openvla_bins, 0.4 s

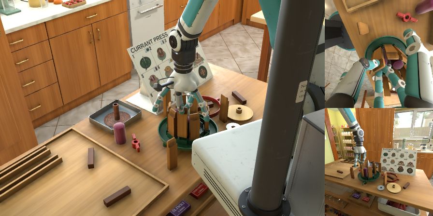R 69 3 1180, 2 83 56, 34 -53 78, 5, tips 0 -10 146, 90 -29 145, 6 8 146, -6 8 146, -90 -29 145. Base. Camera 847, -3 -83 -56

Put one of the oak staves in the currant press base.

129 135 132 128 128 128 0 128 128 128 128 128 128 128 128 128 128 128 128 128 128 128 128 128 128
